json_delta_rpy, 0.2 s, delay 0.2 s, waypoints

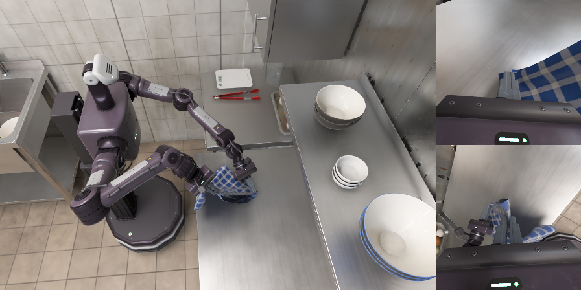R 475 -344 1077, 51 -5 -86, -74 -53 -41, 4. L 667 -248 868, 39 -75 -53, -89 -46 1, 0. Camera 463 -913 2172, 3 59 -81, 100 -8 -2

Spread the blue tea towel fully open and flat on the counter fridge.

{"right": {"position": {"x": -4.9, "y": -3.3, "z": 7.8}, "rotation": {"roll": 0.3, "pitch": -0.8, "yaw": -0.4}, "grip": 0.00}, "left": {"position": {"x": 0.7, "y": 1.6, "z": -5.2}, "rotation": {"roll": 1.0, "pitch": 0.2, "yaw": 0.3}}}
